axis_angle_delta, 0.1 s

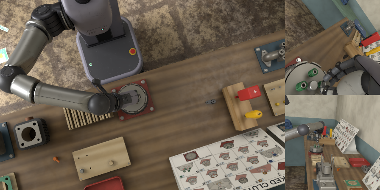R 439 47 145, 0 0 -100, 3 100 0, 7, tips 12 29 104, 20 48 104, 5 49 106, -8 35 50. Base. Camera 548 61 1122, -11 3 -99, 31 95 0

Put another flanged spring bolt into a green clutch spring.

position: -2.2 2.5 -1.0; rotation: 0.00 0.00 1.00 21.9; gripper: 0.0; thumb: -0.1 0.4 -0.1; index: 0.0 -0.1 0.0; middle: 0.0 -0.4 -0.2; ring: 0.0 0.0 0.0
base: 0.0 0.0 0.0
